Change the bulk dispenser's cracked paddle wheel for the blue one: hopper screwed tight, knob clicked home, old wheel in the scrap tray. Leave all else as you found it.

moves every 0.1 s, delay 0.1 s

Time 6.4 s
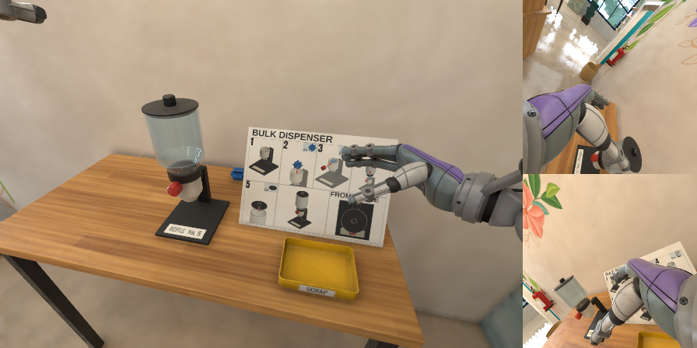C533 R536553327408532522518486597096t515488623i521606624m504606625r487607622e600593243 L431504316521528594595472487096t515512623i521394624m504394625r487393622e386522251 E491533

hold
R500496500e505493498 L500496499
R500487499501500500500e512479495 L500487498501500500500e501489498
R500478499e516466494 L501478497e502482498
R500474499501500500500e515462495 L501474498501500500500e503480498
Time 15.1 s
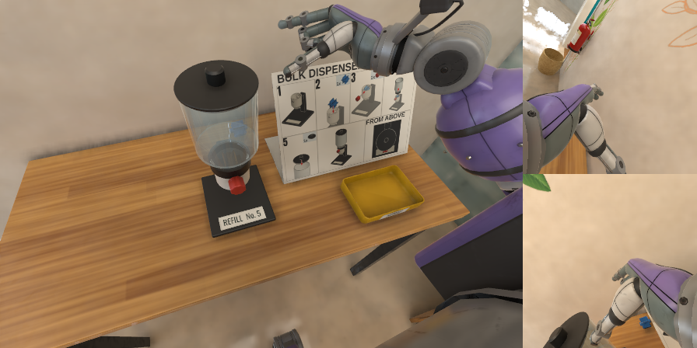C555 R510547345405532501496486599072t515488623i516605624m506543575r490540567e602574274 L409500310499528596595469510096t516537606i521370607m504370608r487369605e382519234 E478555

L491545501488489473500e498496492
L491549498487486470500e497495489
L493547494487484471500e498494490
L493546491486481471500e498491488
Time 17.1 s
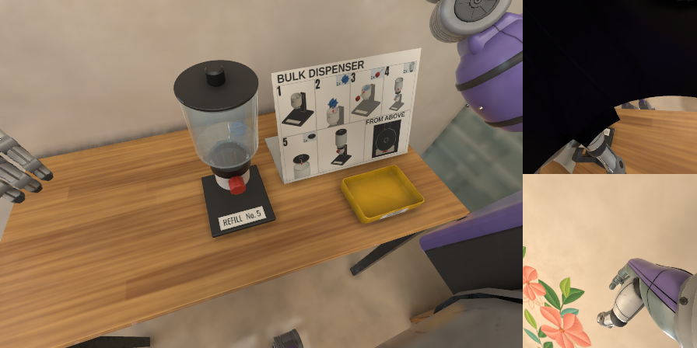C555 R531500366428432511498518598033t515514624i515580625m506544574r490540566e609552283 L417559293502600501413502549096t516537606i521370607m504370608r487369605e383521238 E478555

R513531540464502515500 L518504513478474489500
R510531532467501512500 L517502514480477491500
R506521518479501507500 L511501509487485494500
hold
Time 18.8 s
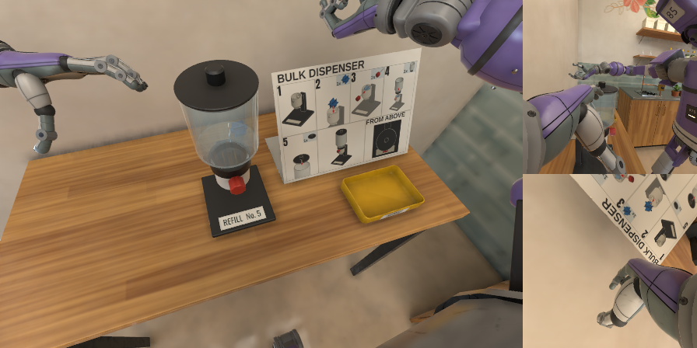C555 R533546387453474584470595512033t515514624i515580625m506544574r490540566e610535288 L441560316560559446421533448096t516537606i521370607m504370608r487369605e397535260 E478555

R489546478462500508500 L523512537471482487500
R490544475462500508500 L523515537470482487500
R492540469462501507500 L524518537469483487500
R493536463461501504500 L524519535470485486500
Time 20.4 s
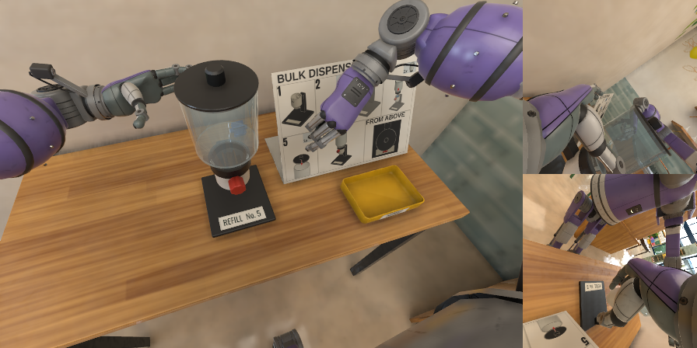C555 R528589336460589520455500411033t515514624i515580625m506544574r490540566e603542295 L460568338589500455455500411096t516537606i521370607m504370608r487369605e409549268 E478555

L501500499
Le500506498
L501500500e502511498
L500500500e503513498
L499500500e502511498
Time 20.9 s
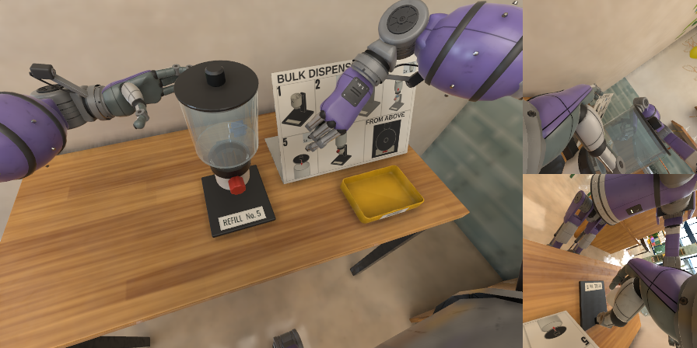C555 R528590336460589521455500411033t515514624i515580625m506544574r490540566e603542296 L460568338589500455455500411096t516537606i521370607m504370608r487369605e409552267 E478555

L498500500e501507499
hold
hold
hold
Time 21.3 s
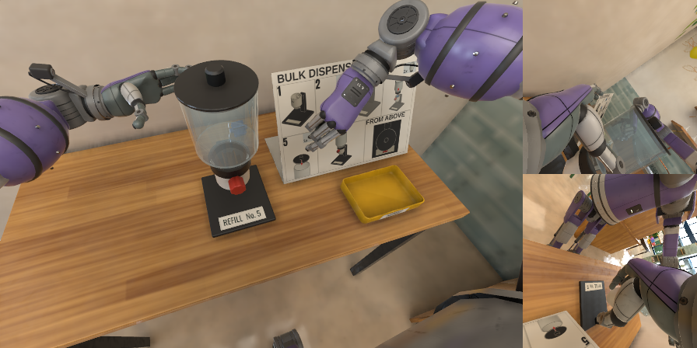C555 R528589336460589521455500411033t515514624i515580625m506544574r490540566e603542295 L460568338589500455455500411096t516537606i521370607m504370608r487369605e409555266 E478555

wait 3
L512500494500503500500
L524501487500507500500
L529501485500509500500
L530500487500509500500
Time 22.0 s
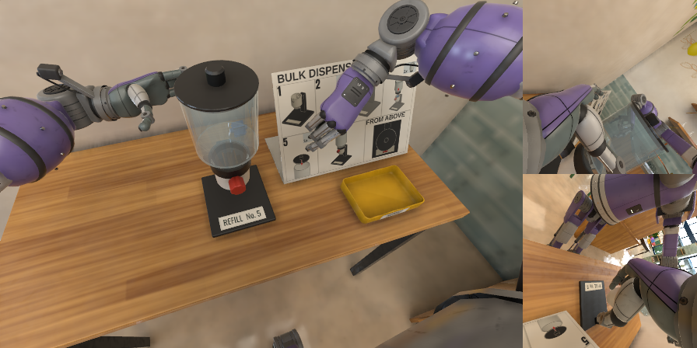C555 R528589336460589521455500411033t515514624i515580625m506544574r490540566e603542295 L466568334586500449449500414096t516537606i521370607m504370608r487369605e410556266 E478555

L530500486500510500500
L526501486500510500500t500497502i500503502m500503502r500504503
L516500491t500491507i500509507m500508507r500510508
Lt500488510i500512510m500512510r500513510
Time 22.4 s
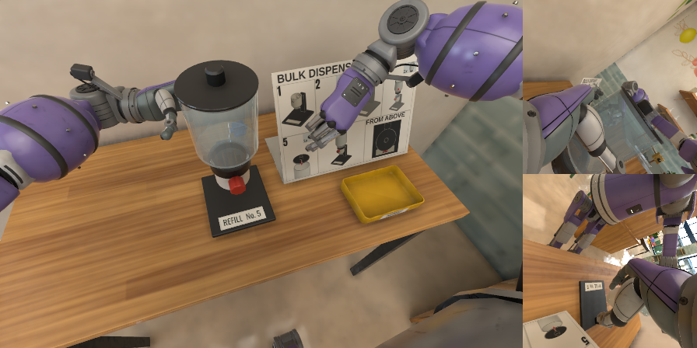C555 R528589336460589520455500411033t515514624i515580625m506544574r490540566e603542295 L477568329579500438438500421096t516536607i521371607m504370609r487370605e413556268 E478555

R500500500 Lt500490508i500511509m500512509r500513509
L499501500500499500500t500492505i500511508m500512508r500513508
Lt500495503i500506505m500504503r500506504
Lt500496502i500499499m500499499r500498499
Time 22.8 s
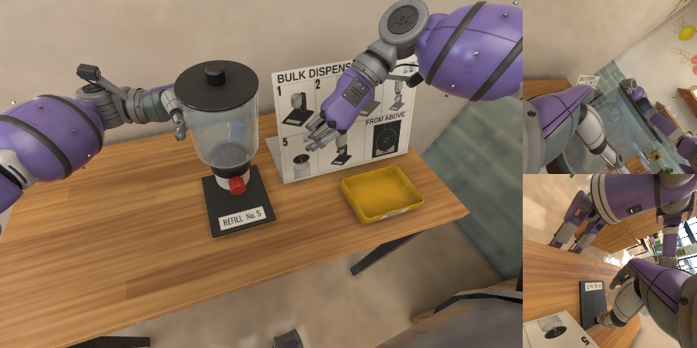C555 R528590336460589520455500411033t515514624i515580625m506544574r490540566e603542295 L479568328579500438438500421096t516524617i521382617m504382619r487383616e412556268 E478555

Lt500496502
Lt500495503m500498498
Li500506503m500503501r500502501
Lt500497500i500511505m500506502r500504501
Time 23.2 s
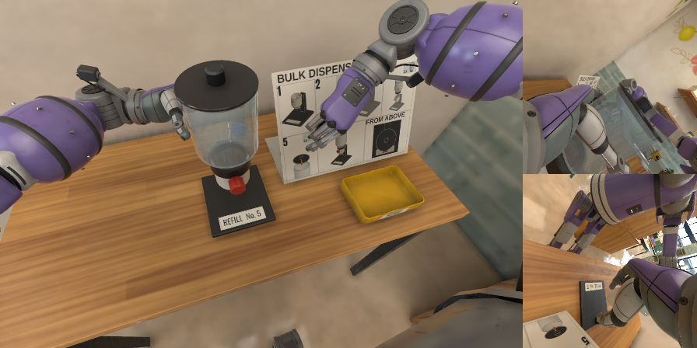C555 R528590336460589521455500411033t515514624i515580625m506544574r490540566e603542296 L479568328579500438438500421096t515518620i521380616m504380618r488381615e412557268 E478555

Lt500485503i499518507m500510503r500505502
Lt501472504i499524508m500513503r500506502
Lt501471505
L499500497500497500500t501471504i499523507m500512503
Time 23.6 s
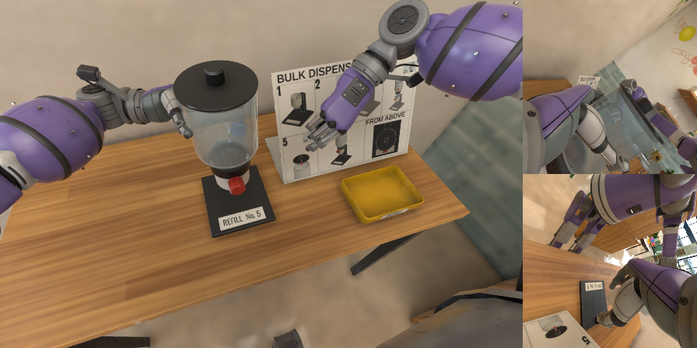C555 R528590336460589520455500411033t515514624i515580625m506544574r490540566e603542295 L479568328579500439439500421096t516514621i521385619m504384619r488384616e412556268 E478555

L498499496500492500500
L498499494500481500500e465501468
L497500491500470500500e453499453
L498500489500464500500
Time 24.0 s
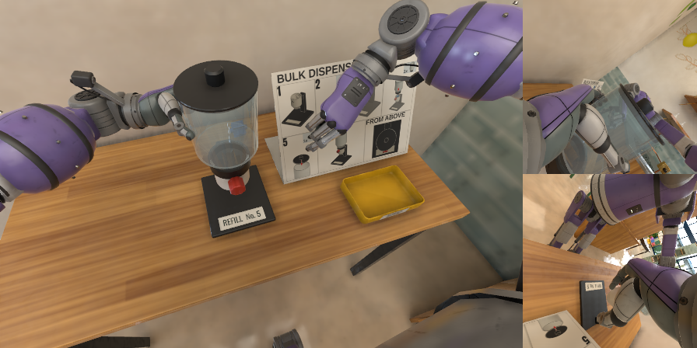C555 R528590335460589520455500411033t515514624i515580625m506544574r490540566e603542295 L479568328589500455455501411096t515515620i521386619m504386620r487386617e400557255 E478555

L500500488500463500500
L502500488500463500500t500469505i499520506m500509502
L504500489499463500500
L506500490499464500500
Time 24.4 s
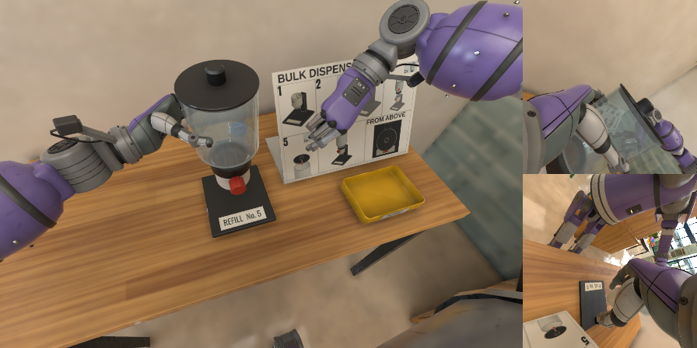C555 R528589336460589520455500411033t515514624i515580625m506544574r490540566e604542295 L479568326600500509509501400096t516515620i521386619m504386620r488386617e392566234 E478555

L507500491500464500500e530555469
L509501492500464500500e544556479
L510500494500463499500e558556488
L510500496500464499500e570551496
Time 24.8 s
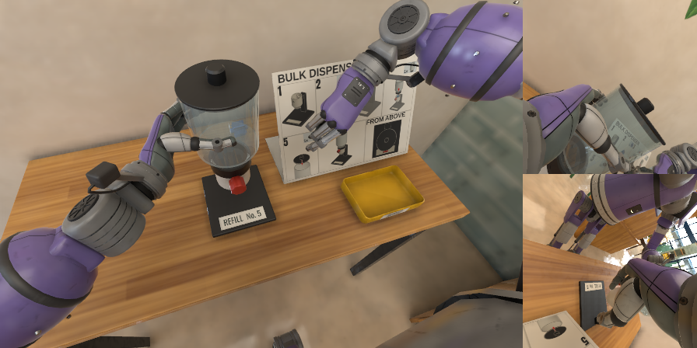C555 R528589336460589521455500411033t515514624i515580625m506544574r490540566e604542296 L480568324580501560560501420096t516515621i521386620m504386620r488386617e409589224 E478555

L510500498500464499500e579544501
L511501500500463499500t499468504i500519505r500502501e585533506
L511501501500462499500e587521511
L511501503500463500500e579508519
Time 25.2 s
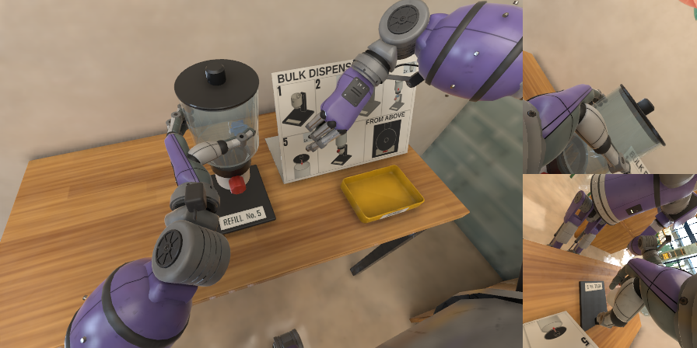C555 R528589336460589521455500411033t515514624i515580625m506544574r490540566e604542296 L481568324544500590590501456096t516516621i521387620m504386621r488386617e434602225 E478555

L510501505499463500500e564495534
L509501507499463500500e549483547
L509500508500463500500e542474553
L506500508500474500500t500470504i499521506m500510502r500503501e529478539
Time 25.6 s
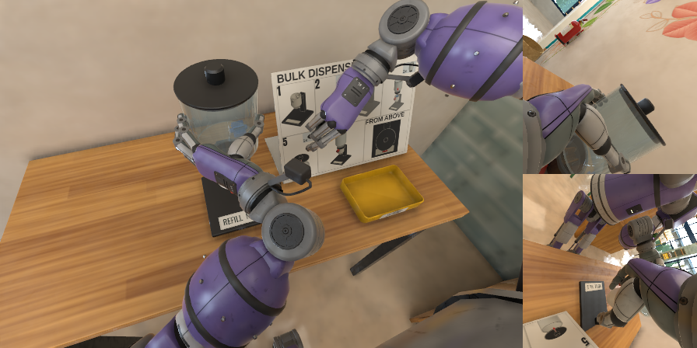C555 R528589336460589521455500411033t515514624i515580625m506544574r490540566e603542296 L483568324483500599599501517096t516515621i522387620m504386620r488386617e466599243 E478555

L501500507500489499500e512489518
hold
hold
L498500505t501471504i499520506m500510502
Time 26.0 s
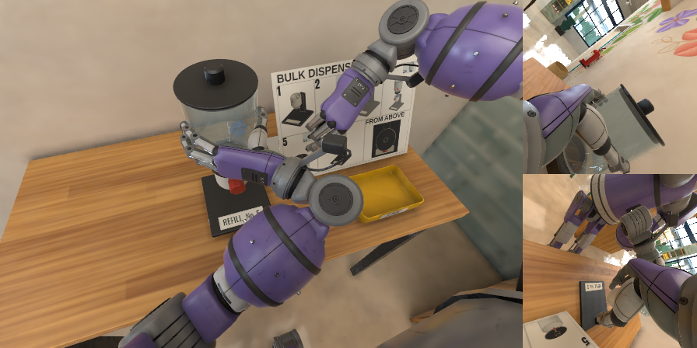C555 R528589336460589521455500411033t515514624i515580625m506544574r490540566e603542296 L484568324467500595595500533096t516515621i522387620m505386620r488386617e469596247 E478555

L499500503t499487503i499509503m500504501r500502501e495497506
L499501502t500501500i501500500m500499500r500499500e493497508
L499501501t500501499i500499499m500499499r500499499e493497507
L500500500499502500500t500501499i500498499m500498499r500498498e492499505
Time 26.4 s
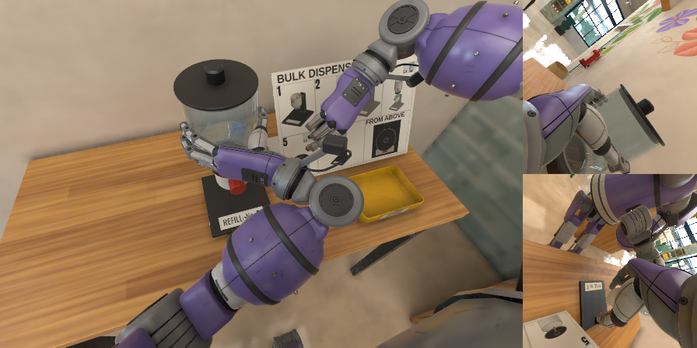C555 R528589336460589521455500411033t515514624i515580625m506544574r490540566e604542295 L484568323467500595595500533096t516517620i522385619m505385620r488385617e467595249 E478555

L499500499500506500500t500501499i499498499m500498498r500497498e484500504
L494500498500518500500t500503498i500496497m500496497r500495497
L490500498500530500500t501511494i500491493m500491493r500491494e449515474
L489501498500536500500t500516490i500488489m500489491r500490492e440513465
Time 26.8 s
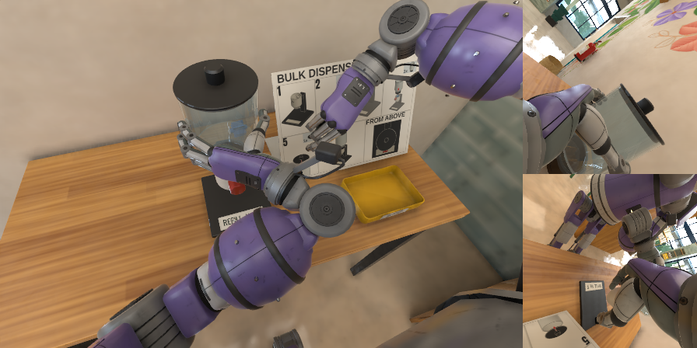C555 R528589336460589521455500411033t515514624i515580625m506544574r490540566e603542295 L483568323486500599599500514096t516519619i522382617m505381617r488381614e453598245 E478555

L489500498500538500500t499515489m500490492r500492493e429502469
L489499500500538500500i499494495r500493495e421488477
L489500503500537500500t499503496r500496497e424479476
L490501504500537500500t500501498e437478469
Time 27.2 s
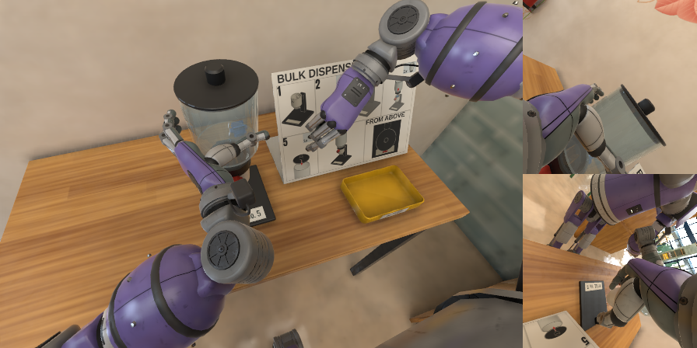C555 R528589336460589520455500411033t515514624i515580625m506544574r490540566e604542295 L481568323541501591591500459096t515536607i521370607m505370608r487370606e422595233 E478555

L491500505500538500500e447476468
L491501506500537500500e456473478
L491500508501538500500e458464494
L492499509501537500500
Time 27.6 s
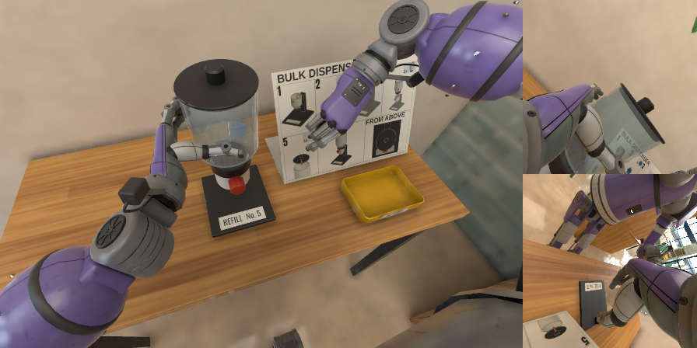C555 R528589336460589521455500411033t515514624i515580625m506544574r490540566e604542296 L479568324584501555555500416096t515536606i521370607m505370608r487369604e402583224 E478555

L492498510501535500500
L492499512500535500500
L493499513500536500500e491445549
L495499513500537501500e508459554
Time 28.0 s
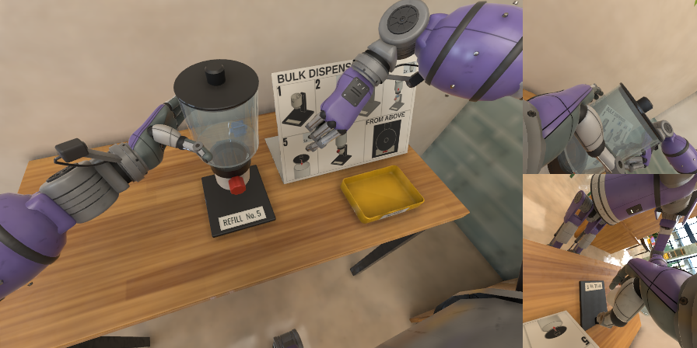C555 R528590336460589521455500411033t515514624i515580625m506544574r490540566e604542296 L478568325600499504504501400096t515536606i521370607m504370608r487369604e391559241 E478555

L499501512499536502500t500498502i500503502m499502502r500502502
L502500511500535502500t500492507i500508507m500508507r500508507
L505499508500532501500t500488510i500512510m500512510r500512510
L506499504500525501500t500489508i500511509m500512509r500513510
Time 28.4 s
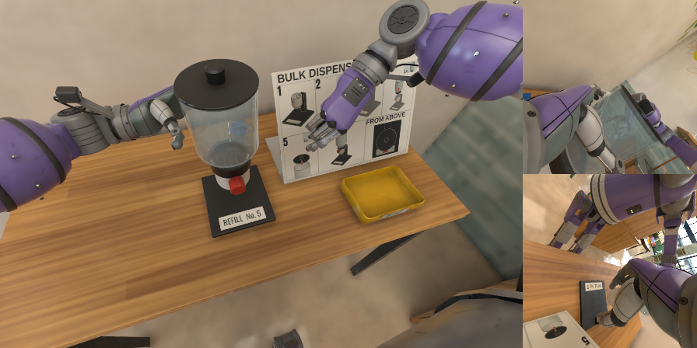C555 R528589336460589521455500411033t515514624i515580625m506544574r490540566e604542295 L477568328588500452452500412096t515532610i521375611m504374612r488374609e405551264 E478555

L506500500500513501500t500492506i500513509m500512509r500513509
L503500499500504500500t500495503i500512508m500512507r500512507
L501500498t500497502i500501500m500499499r500501500
Lt500497502r500499498
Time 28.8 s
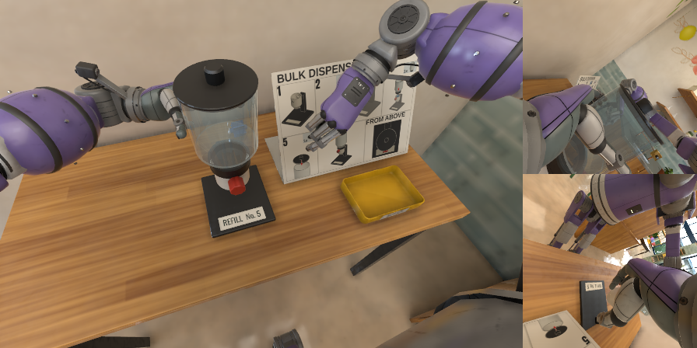C555 R528589335460589520455500411033t515514624i515580625m506544574r490540566e603541295 L478568328578500438438500422096t515522618i521383619m504384621r488385618e411550270 E478555

Lt500495502
Lt500495503i500505502m500503501r500501500
Lt500497500i500511505m500507503
Lt500486503i500518507m500511504r500504501
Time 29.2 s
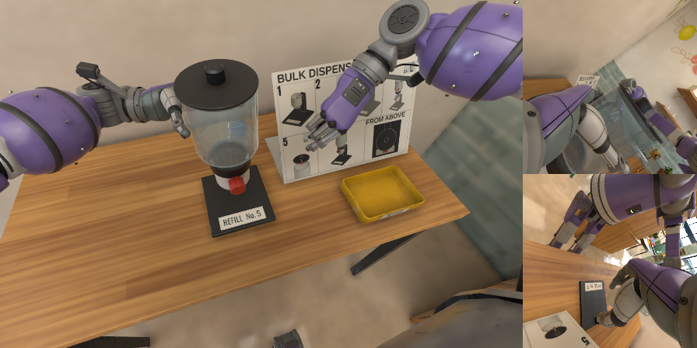C555 R528589336460589521455500411033t515514624i515580625m506544574r490540566e603542295 L478568328578500438438500422096t515517621i521382617m504381619r487382615e412550270 E478555

Lt501472504i500524508m500514503r500505502
L499500496501494500500t501470505
L498501493501482500500t501470505i499524507m500513503
L498500491500473500500r500504501
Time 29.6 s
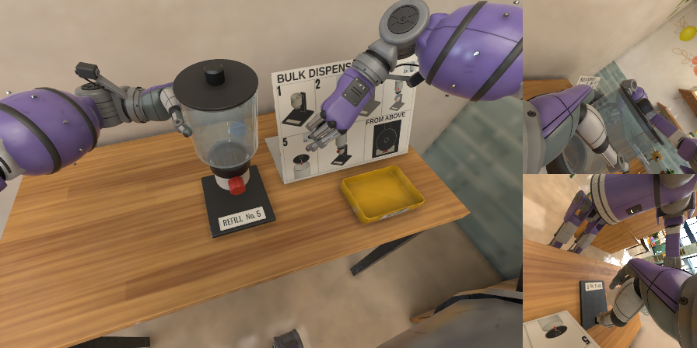C555 R528589335460589520455500411033t515514624i515580625m506544574r490540566e603541295 L478568328582500443443500418096t516515621i521385619m504385620r487385617e405551264 E478555

L499500489500468499500i499523507
L500500489500466500500
L502500489500466500500
L504500489500466500500t499468504i500522506m500511502r501501501
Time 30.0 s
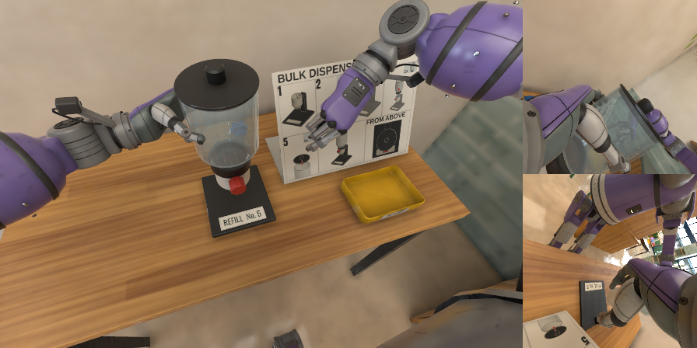C555 R528589336460589520455500411033t515514624i515580625m506544574r490540566e604542295 L479567327599500488488501401096t516516620i521386620m504386621r487386616e391557242 E478555

L506500489500467500500
L508500490499466500500e527564459
L509500491500466500500i499521506r500503501e543565467
L510500493500466500500t500470504i499523506m500512502r500504502
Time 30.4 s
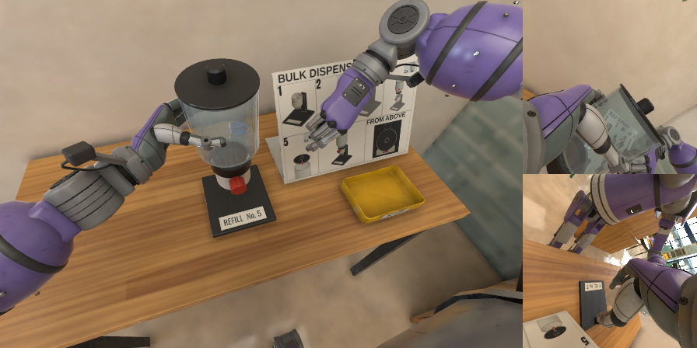C555 R528589336460589521455500411033t515514624i515580625m506544574r490540566e604542295 L479568325592501538538500408096t516515620i522386620m504386621r488386617e401582226 E478555

L510500495500466499500
L511501496500466499500e581551487
L511501497500465499500e588540492
L511500499500464499500r500505502e590527497
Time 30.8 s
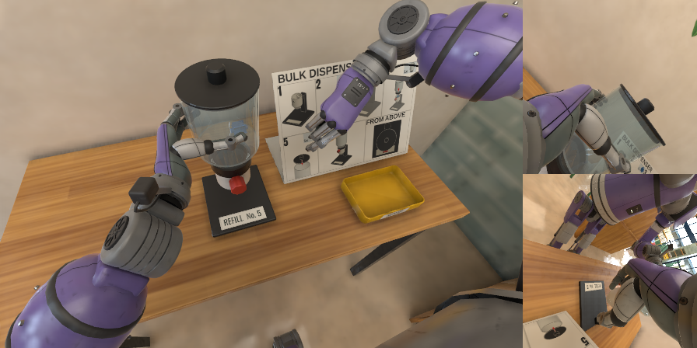C555 R528589336460589521455500411033t515514624i515580625m506544574r490540566e604542296 L480568324567500574574501433096t517516620i521387620m504386620r488386618e423599220 E478555

L511501501500465500500e587514503
L511501503499465500500e571503517
L510501504499465499500e552493535
L509501506500465499500e539485547
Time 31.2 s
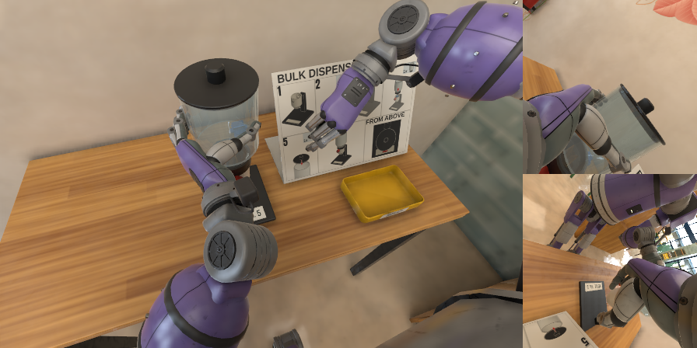C555 R528589336460589521455500411033t515514624i515580625m506544574r490540566e604542296 L482567324515500599599501485096t517515621i521386620m504386620r488386618e461605226 E478555

L509501508500465499500e535478554
L507500508500470499500t503480504i499515505m500508502r500504501e528476549
L503500506499482499500t500496501i500504501m500502500r500501500e514484532
L501500503t500501500i500499500m500500499r500500499e501493515
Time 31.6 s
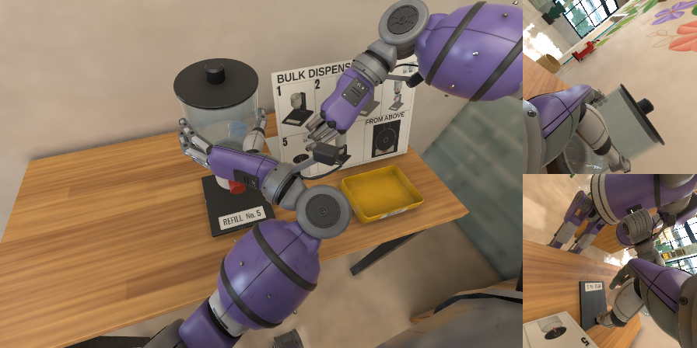C555 R528589336460589521455500411033t515514624i515580625m506544574r490540566e603542296 L484567324472499596596501528096t517515621i521386619m504385620r488386618e471598241 E478555

L499500501t500502498i500499499m500499499r500499499e495497507
L499500499t500502498i500499499m500499499r500499499e493498505
L499501498500502499500t500502498i500499499m500498499r500498499e490500504
L497501498500508500500t500506497i500494495m500494495r500494496e478503503
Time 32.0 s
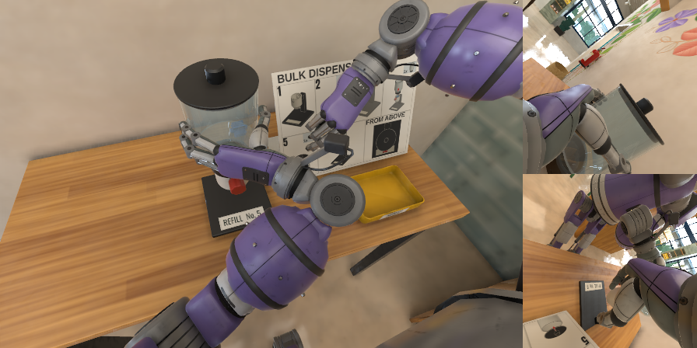C555 R528589336460589521455500411033t515514624i515580625m506544574r490540566e604542295 L484567324468500595595500532096t517517619i521383618m504383618r488384616e469596246 E478555

L493500497500521500500t501514493i500489491m500489491r500492494e451505500
L489501497499532500500t498516489i500488490m500489491r500488491e439512480
L488501498499536500500t497512490i500492493r500490492e436511468
L489500499500536500500t498506493e430500472
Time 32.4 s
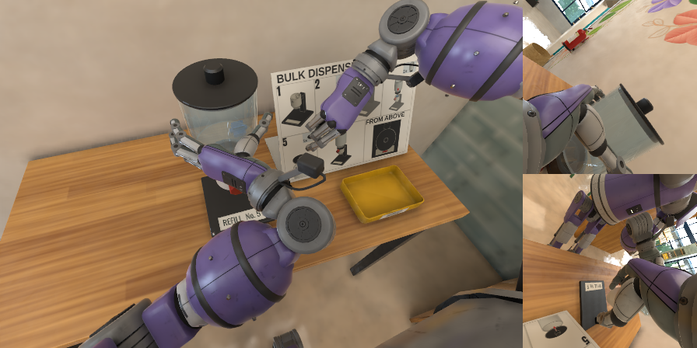C555 R528589336460589521455500411033t515514624i515580625m506544574r490540566e604542295 L483568323503501600600500497096t517533611i521372608m504372610r488373608e446600239 E478555

L489499501501538500500e420486478
L489500503500538500500t500501499e420476478
L489501504500538500500e433474472
L490500505500537500500e449475471
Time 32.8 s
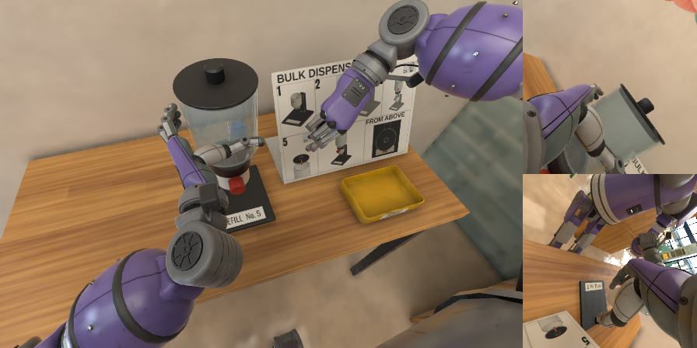C555 R528589336460589520455500411033t515514624i515580625m506544574r490540566e604542295 L481567323556501583583500444096t515536606i521370607m504370608r488369605e414592229 E478555

L491501506500537500500e457472481
L492499507500537500500e457460500
L492499509500536500500e457446519
L492499511500536500500
